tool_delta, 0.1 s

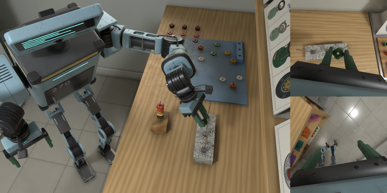R -421 812 453, 0 100 0, -78 0 -62, 110. L 190 854 605, 49 82 -28, -49 0 -87, 33. Base. Camera 1055, -3 76 65, 100 4 0

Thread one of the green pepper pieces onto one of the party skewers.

R500500500500500500500 L521523512502501497494 B500500500
